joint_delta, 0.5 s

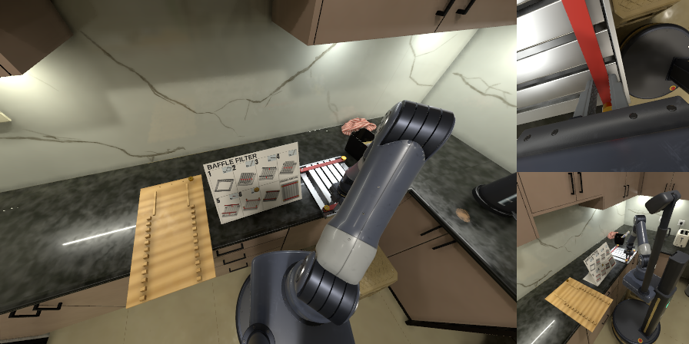R joints 32 51 100 0 30 40, 400 -209 45, -1 1 -100, -95 -30 1, 21. Torso joints 575. Base. Head 0 52. Camera 16 153 787, 62 0 -78, 0 -100 0

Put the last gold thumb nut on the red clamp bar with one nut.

R489531409497552518479 B500500500 E500500
